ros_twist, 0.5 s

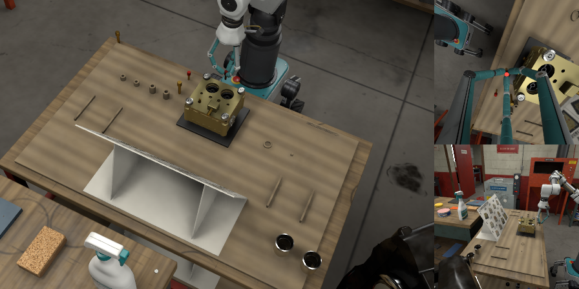R 499 87 112, 0 0 -100, 100 -2 0, 8, tips 0 -10 199, 9 5 199, -10 5 199. Base. Camera 1451 535 1250, -51 -24 -83, -51 86 7

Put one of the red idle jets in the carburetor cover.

twist: {linear: {x: 0.157, y: 0.089, z: 0.094}, angular: {x: 0.01, y: 0.01, z: -0.37}}
gripper: {position: 0.000}
thumb: {thumb_x: 0.000, thumb_y: 0.000, thumb_z: 0.000}
index: {index_x: 0.000, index_y: 0.000, index_z: 0.000}
middle: {middle_x: 0.000, middle_y: 0.000, middle_z: 0.000}
cmd_vel: {linear: {x: 0.000, y: 0.000}, angular: {z: 0.000}}
